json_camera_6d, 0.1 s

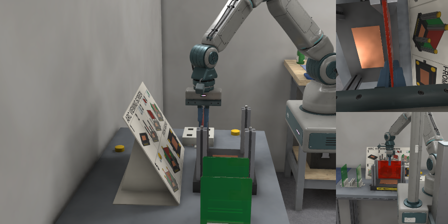R 113 44 1378, 1 95 30, -99 -3 12, 5. Base. Camera 619, -2 -96 -30
{"arm": {"position": [0.113, 0.044, 1.378], "rotation": [-0.122, 0.298, -0.947, -0.992, -0.026, 0.120], "gripper": 0.005}, "base": [0.000, 0.000, 0.000]}

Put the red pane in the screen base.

{"arm": {"position": [0.113, 0.044, 1.378], "rotation": [-0.122, 0.297, -0.947, -0.992, -0.026, 0.120], "gripper": 0.026}, "base": [0.000, 0.000, 0.000]}
